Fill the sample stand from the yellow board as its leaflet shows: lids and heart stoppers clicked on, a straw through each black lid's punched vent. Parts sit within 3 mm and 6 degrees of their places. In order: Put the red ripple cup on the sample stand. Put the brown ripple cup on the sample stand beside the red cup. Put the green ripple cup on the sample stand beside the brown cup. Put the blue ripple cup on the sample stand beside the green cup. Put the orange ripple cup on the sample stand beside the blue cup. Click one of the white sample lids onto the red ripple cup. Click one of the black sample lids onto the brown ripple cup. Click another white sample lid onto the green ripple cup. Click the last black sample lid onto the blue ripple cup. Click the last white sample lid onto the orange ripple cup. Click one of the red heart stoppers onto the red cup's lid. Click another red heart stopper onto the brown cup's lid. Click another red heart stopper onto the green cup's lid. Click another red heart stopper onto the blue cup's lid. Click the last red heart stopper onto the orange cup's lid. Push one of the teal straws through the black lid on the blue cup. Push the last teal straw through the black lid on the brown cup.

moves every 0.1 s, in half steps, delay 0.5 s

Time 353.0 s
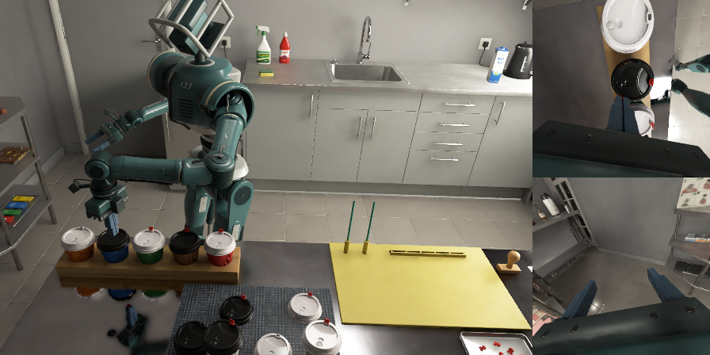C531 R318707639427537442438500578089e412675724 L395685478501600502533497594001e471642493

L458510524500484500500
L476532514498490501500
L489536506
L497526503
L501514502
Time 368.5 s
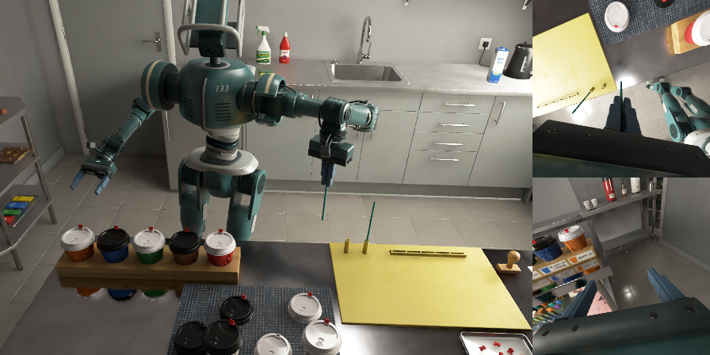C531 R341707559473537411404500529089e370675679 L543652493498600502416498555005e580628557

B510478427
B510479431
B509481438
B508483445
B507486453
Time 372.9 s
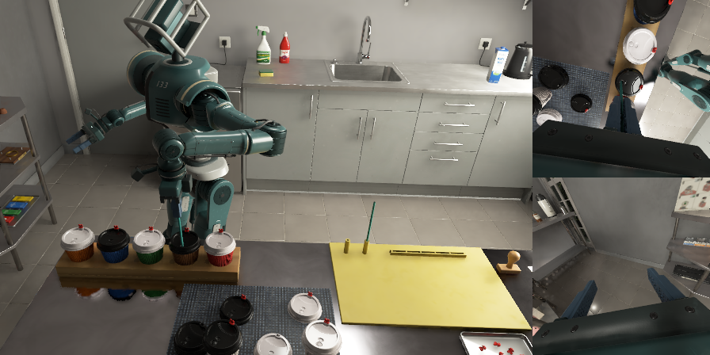C531 R298708639427537442438500578089e392675724 L445666473501599512499488599005e505627512

L500492503498500501500
L499482506494500499500
L499474508490500500500
L500470510487500500500
L500470513487500500500
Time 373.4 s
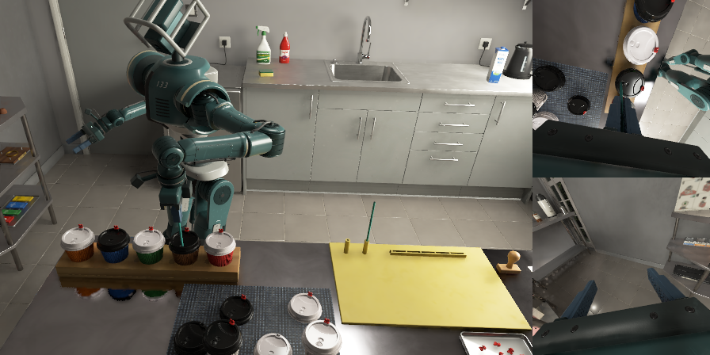C531 R298707639427537442438500578089e392675724 L445669472500599515499485599005e505627511

L500474513487500500500
L499484508492500499500
hold
hold
hold
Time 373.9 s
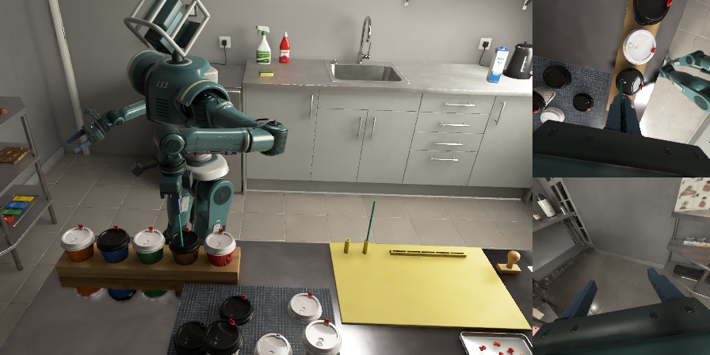C531 R298707639427537442438500578089e392675724 L444662474500600507499493600005e506627512

L478496502
L450492502
L423488500
L408486500
L399484502
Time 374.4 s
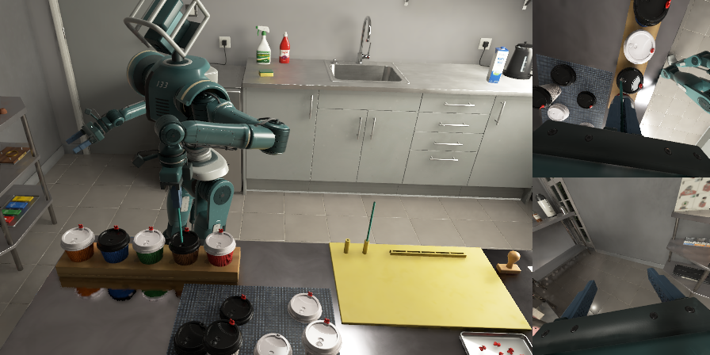C531 R298707639427537442438500578089e392675724 L444660475501600502499498600005e507627513

Re500500500 L394482503e407502452
L394482503
L396482502498502501500
Re500500500 L404488502e413486478
L417494502e427476486
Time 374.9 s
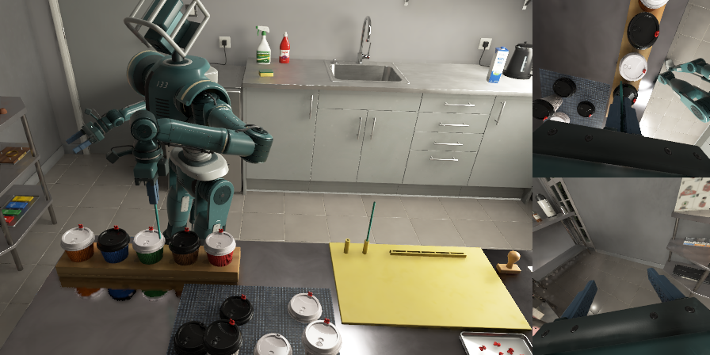C531 R298707639427537442438500578089e392675724 L426657476501600502499498600005e495629504

L443512502e457482494
L467534501e483498498
L487538500
L497528500
L500514500
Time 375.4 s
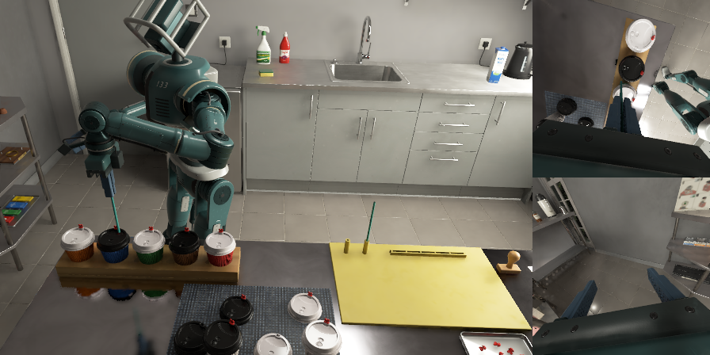C531 R298707639427537442438500578089e392675724 L399652476501600502500498600005e469628494

hold
hold
hold
hold
hold
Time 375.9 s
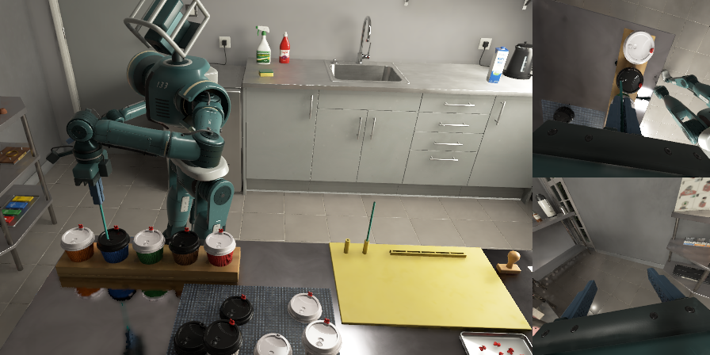C531 R298707639427537442438500578089e392675724 L392659476500600502499498600005e463627493

hold
L500506497504500499500
L501512492507500499500
L500516490508500501500
L501516492508500501500
L501514494506500501500
L499512496504500499500
L499512496504500499500
L500512497504500499500
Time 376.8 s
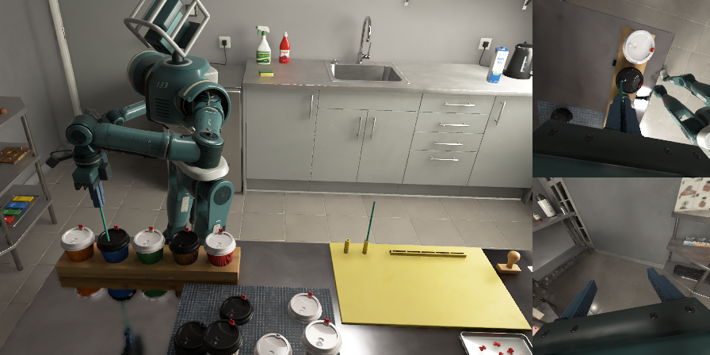C531 R298707639427537442438500578089e392675724 L392661475501600506499494600005e463627493

L500516497504500499500
L502516496506500501500
L502518496506500501500
L500520497506500501500
L499526496508500501500
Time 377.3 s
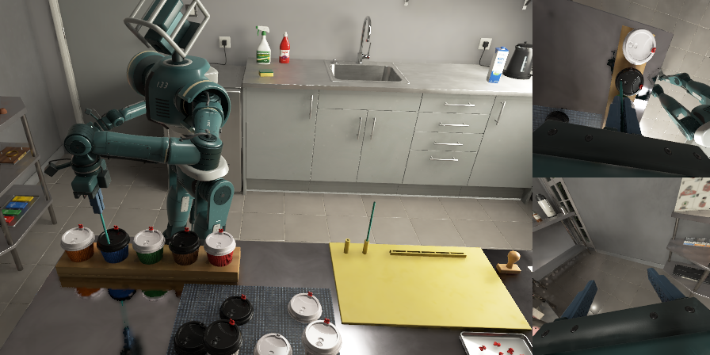C531 R298707639427537442438500578089e392675724 L392665474501599511500489599005e463628493

L499530496510500500500
L500534497510500500500
L500536500510500500500
L498536501508500501500
L500534503508500501500
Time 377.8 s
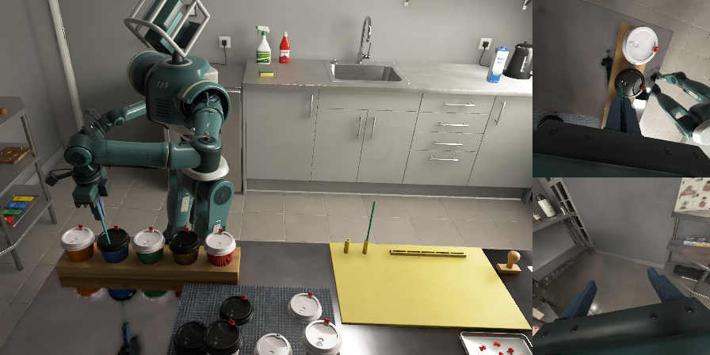C531 R298707639427537442438500578089e392675724 L392670473501599516500484599005e462630492

L500532503508500501500
L499532506506500501500
L499526506503500500500
L501520504
L501514504
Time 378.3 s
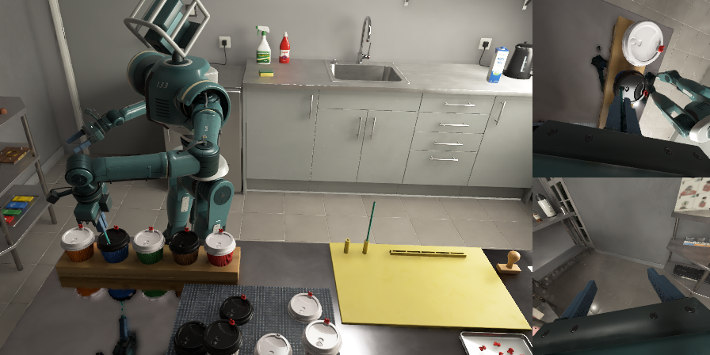C531 R298707639427537442438500578089e392675724 L392680472501597526500474597005e461634492

L503510503
L501508502
L498506501
hold
hold
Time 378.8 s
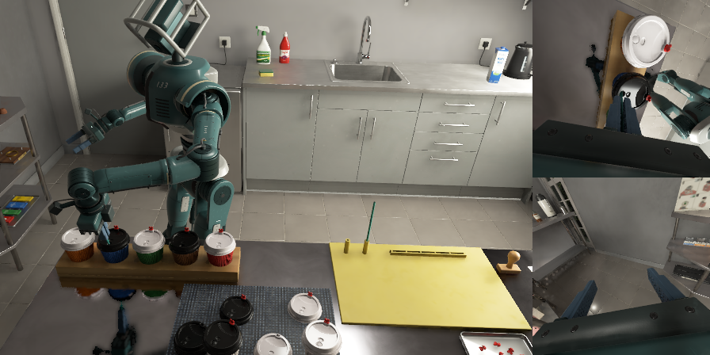C531 R298707639427537442438500578089e392675724 L392687473500596529500471596005e461636493

hold
L500500500500500500515
L500500500500500500504
hold
hold
L500500500500500500514
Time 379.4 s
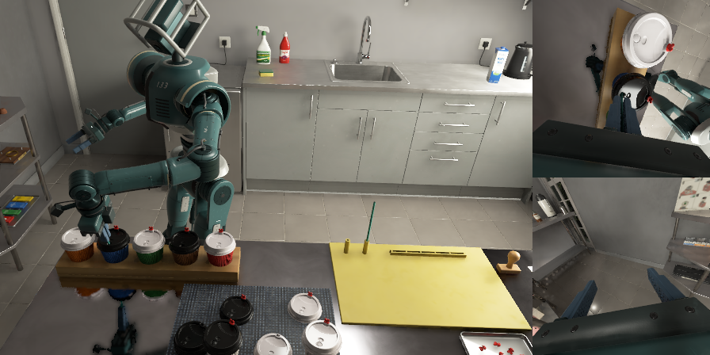C531 R298707639427537442438500578089e392675724 L392689474500596529500471596005e461637493

hold
hold
hold
hold
hold
L500490497
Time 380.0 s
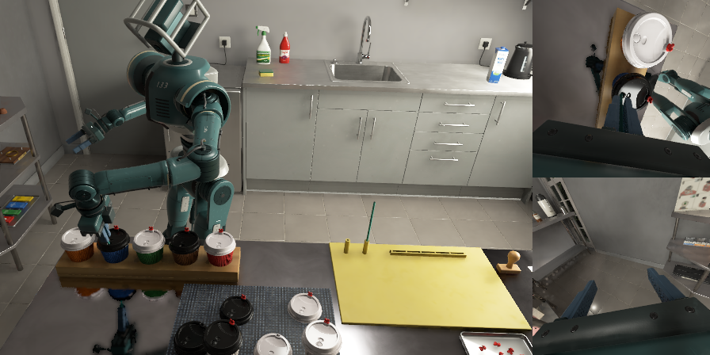C531 R298707639427537442438500578089e392675724 L392689474501596529500471596012e461637493

L501472492
L500450487
L499430480
L499426480
L499438483497500500500
L499450486494500499500
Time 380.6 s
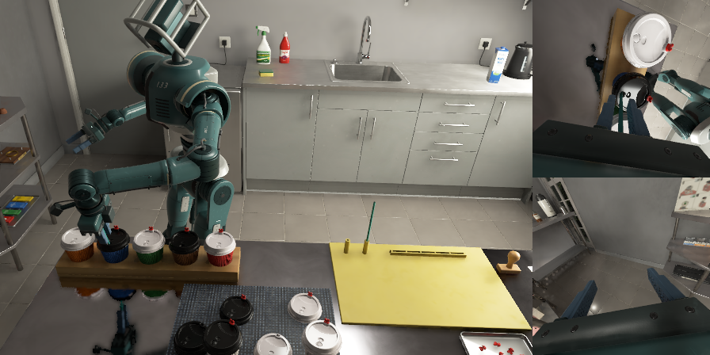C531 R298707639427537442438500578089e392675724 L392687473501596529500471596022e461637493

L498462488489500499500
L501474492487500500500
L501484494490500500500
L500490497493500501500
hold
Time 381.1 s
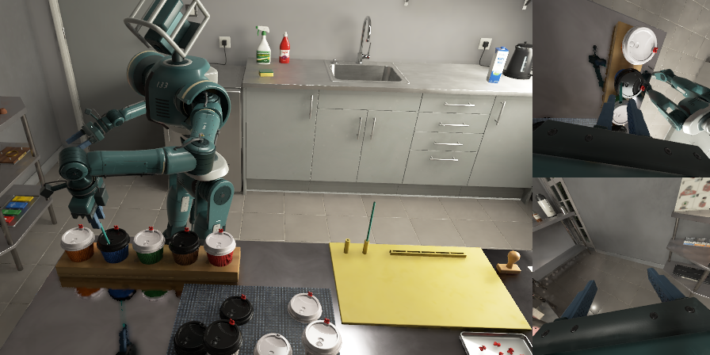C531 R298707639427537442438500578089e392675724 L392670469500596528500472596022e458632492

hold
L500500500
Le500492500
hold
hold
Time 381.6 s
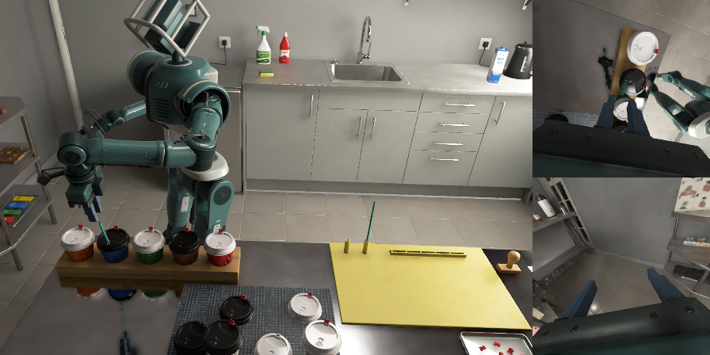C531 R298707639427537442438500578089e392675724 L392664467500598519500481598022e458629492

hold
hold
hold
hold
L502500499
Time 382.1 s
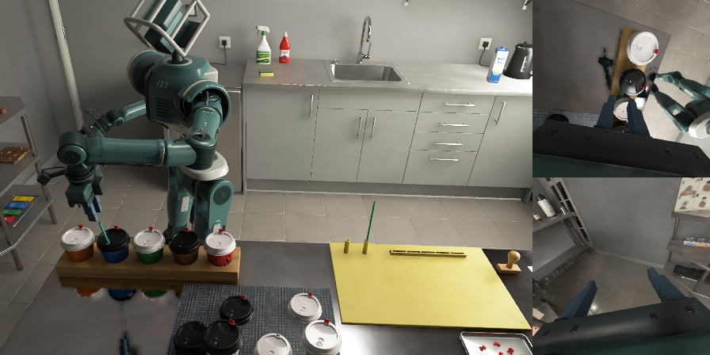C531 R298708639427537442438500578089e392675724 L392664467500598519500481598022e458628492

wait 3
L520500497496494498513
L542502492493486498500
L565504489492478496500
L578504486489472496500
L584504484487468497500
L587504484487470497500
